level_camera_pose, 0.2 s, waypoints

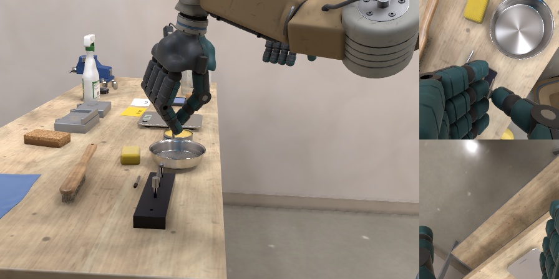R 278 112 1198, 0 100 0, -71 0 -70, 156, tips 0 -96 181, 43 93 184, 14 93 184, -14 93 184, -43 93 184. L -63 212 784, -16 97 17, 87 5 49, 2, tips 0 17 180, 43 -11 183, 14 -11 183, -14 -11 183, -43 -11 183. Camera 388, 2 32 95, 100 -6 0
R569528550500600500429500430156t500500500i500500500m500500500r500500500l500500500 L484553446484597517587505549002t500500500i500500500m500500500r500500500l500500500

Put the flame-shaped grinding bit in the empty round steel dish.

R569528549500600500429500430156 L487556471484594530593504536000t500491497i500504499m500503498r500503498l500503498
